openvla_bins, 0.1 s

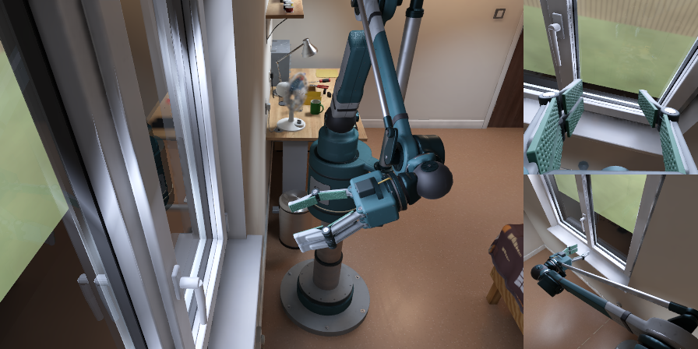R 93 112 887, -93 33 17, -10 -66 74, 98. Camera 2032, -2 -82 -57

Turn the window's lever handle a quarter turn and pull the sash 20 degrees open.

124 139 119 125 126 136 144
